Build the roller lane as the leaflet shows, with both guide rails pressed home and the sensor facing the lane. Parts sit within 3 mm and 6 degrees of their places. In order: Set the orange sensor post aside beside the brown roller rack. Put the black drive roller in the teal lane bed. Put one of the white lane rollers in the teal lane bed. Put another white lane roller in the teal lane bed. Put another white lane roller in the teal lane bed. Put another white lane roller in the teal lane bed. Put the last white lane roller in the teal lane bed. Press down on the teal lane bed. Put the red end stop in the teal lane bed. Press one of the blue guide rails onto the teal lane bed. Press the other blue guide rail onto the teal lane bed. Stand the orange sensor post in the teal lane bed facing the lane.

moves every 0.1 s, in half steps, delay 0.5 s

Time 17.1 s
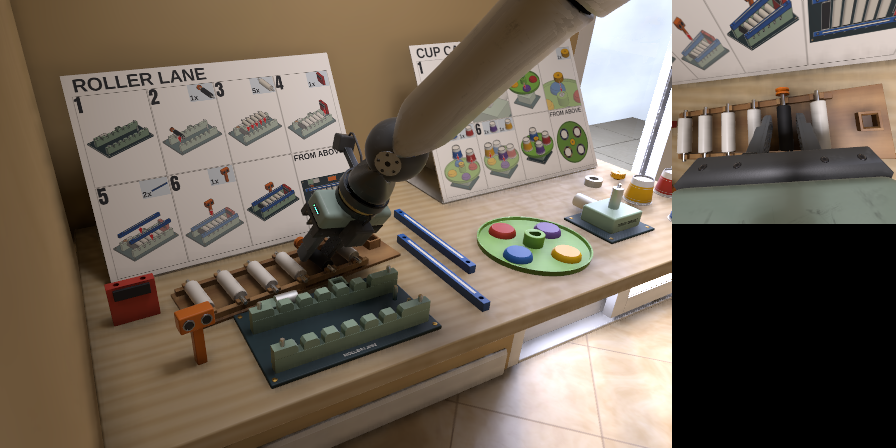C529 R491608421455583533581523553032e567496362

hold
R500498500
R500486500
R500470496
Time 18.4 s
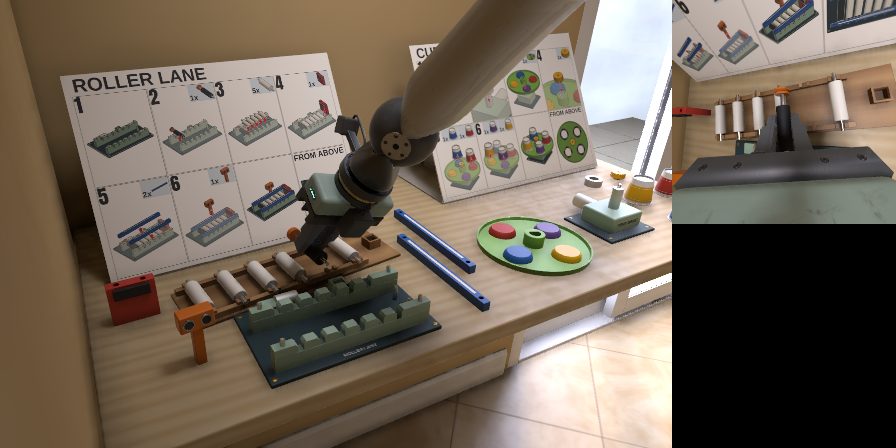C529 R488598407451581532582530549018e567485354

R493526456496504504500
R497522482
R497508492
hold
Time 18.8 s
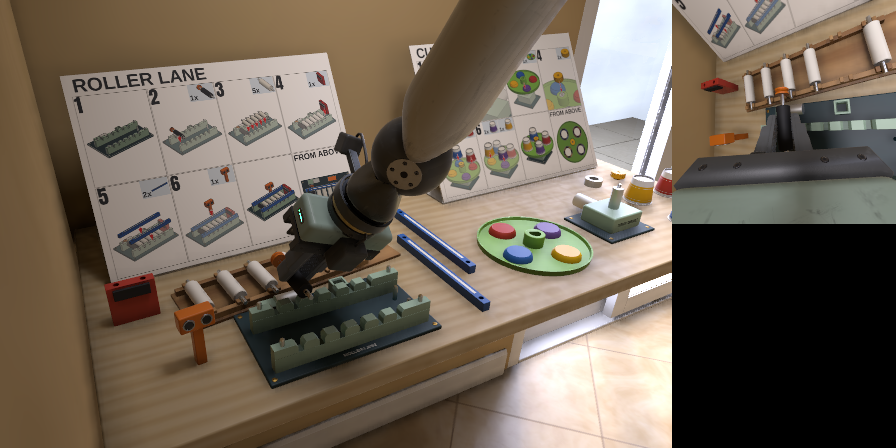C529 R484596386446579531581539543018e554474339

hold
R500506498500500502500
R502514498
R502520500
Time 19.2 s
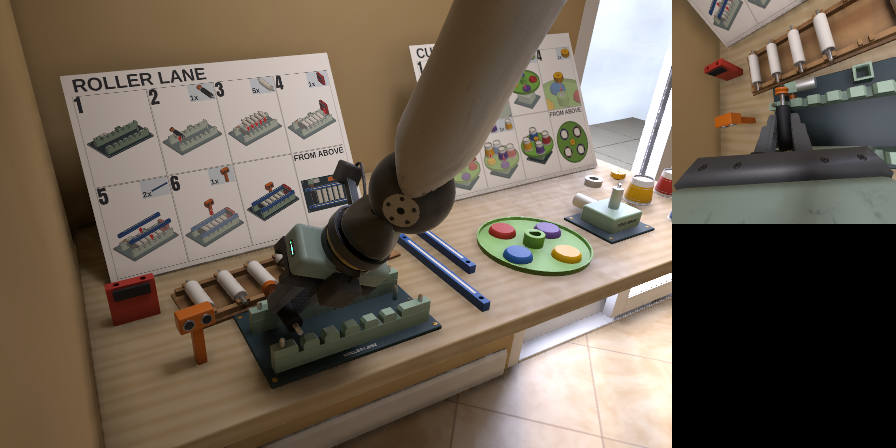C529 R483600377445578530581542540018e547473333

R500520500
R500516500
R500512500
R500508500
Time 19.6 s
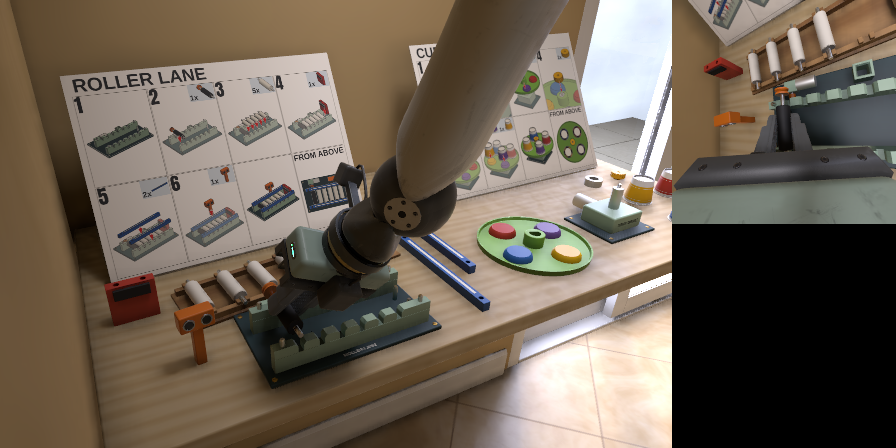C529 R483601377444577530581542540018e546473333

hold
hold
R500500500500500500510
R500500500500500500509
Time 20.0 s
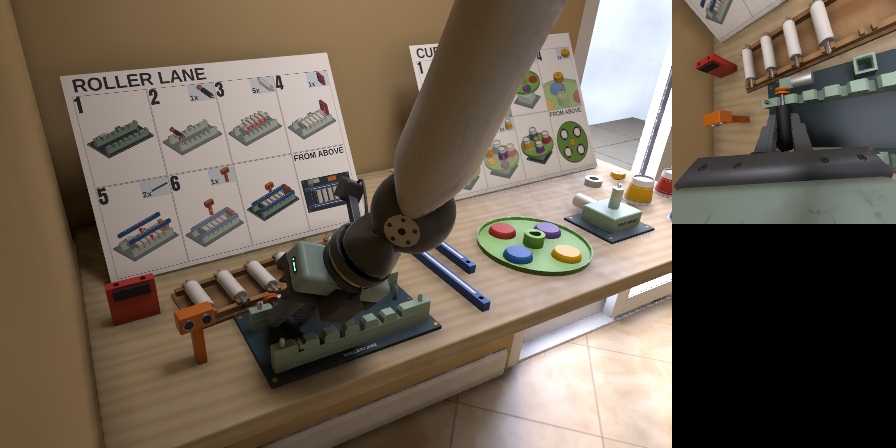C529 R483604377444577531581542540018e544476335

hold
hold
R500498500
R504486502
R504472506
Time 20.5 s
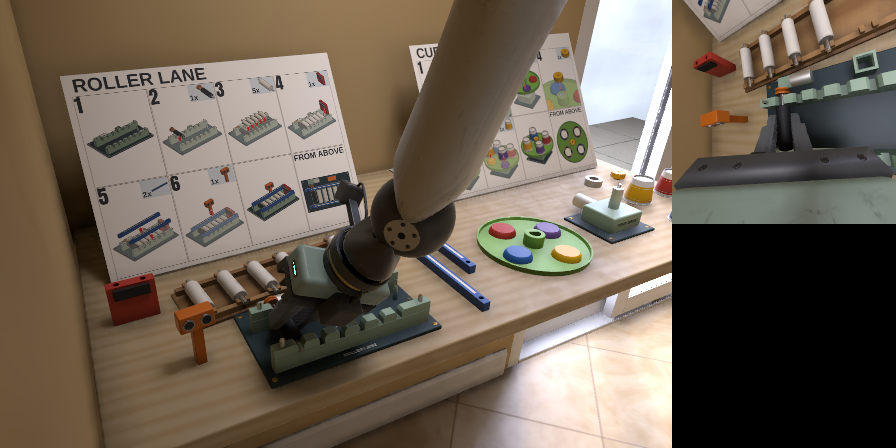C529 R483605377444577531581542540024e543477335

R489460519502496496500
R465458537505494492505
R439472547507492487500
R420488552507490485500
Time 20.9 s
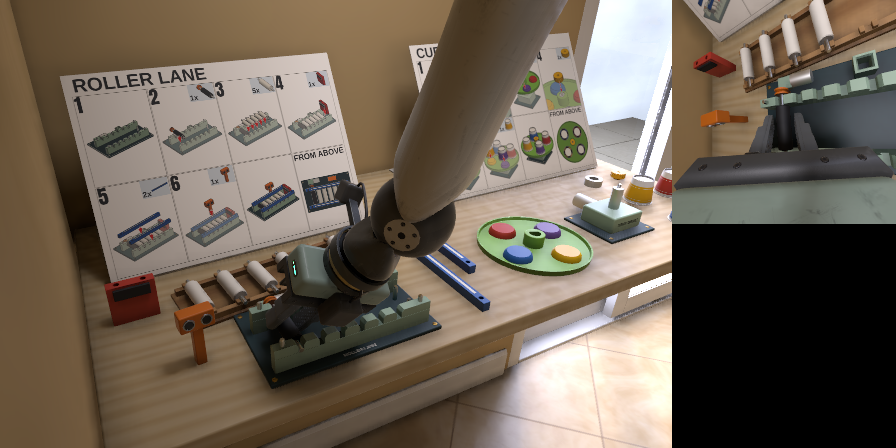C529 R483605377444577531581542540027e544477335

R412498555507492485500
R416500552509492487500
R427510539507492489500
R446520528505494492500
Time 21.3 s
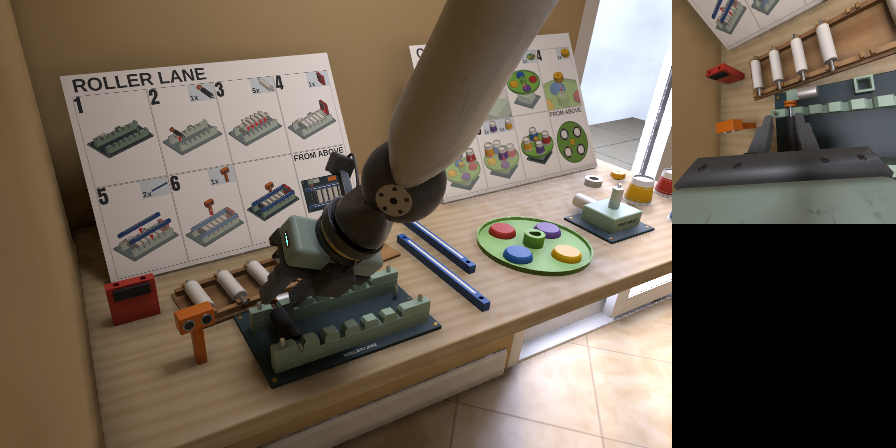C529 R480597381446578531581539543032e547473334

R471514514
R490504505502500498500
hold
hold
